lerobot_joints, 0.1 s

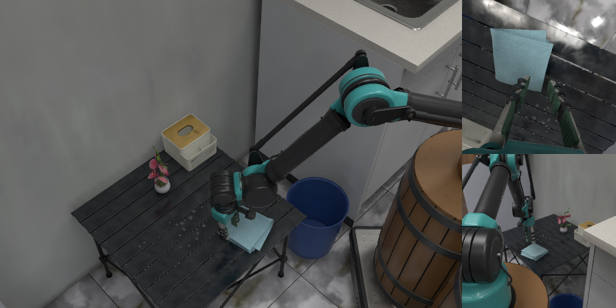R joints -94 74 143 -6 95 39, 183 705 496, 12 -8 -99, -81 57 -14, 40. Camera -718 691 1897, 65 1 -76, 1 -100 0
{"j1.pos": -94.2, "j2.pos": 73.6, "j3.pos": 142.9, "j4.pos": -6.3, "j5.pos": 94.9, "j6.pos": 38.9, "grip.pos": 35}

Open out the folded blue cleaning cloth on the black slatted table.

{"j1.pos": -94.2, "j2.pos": 75.5, "j3.pos": 143.7, "j4.pos": -6.1, "j5.pos": 94.9, "j6.pos": 38.9, "grip.pos": 35}
